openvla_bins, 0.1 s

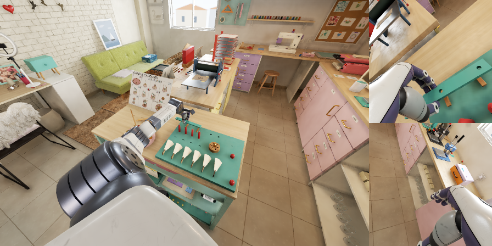R 446 150 275, 0 74 67, 93 -25 28, 96, tips 15 -12 123, 21 106 124, 4 106 125, -13 107 122, -28 104 102. L 7 -16 968, 0 74 67, -44 60 -67, 19, tips 15 -30 124, 24 -64 125, 6 -64 125, -10 -41 57, -22 -41 53. Head 51 42. Camera 718, 0 -74 -67

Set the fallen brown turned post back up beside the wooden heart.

128 128 128 128 128 128 255 128 128 128 128 128 128 128 128 128 128 128 128 128 128 128 111 120 120 128 135 133 13 128 128 128 128 128 128 128 128 128 128 128 128 128 128 128 128 128
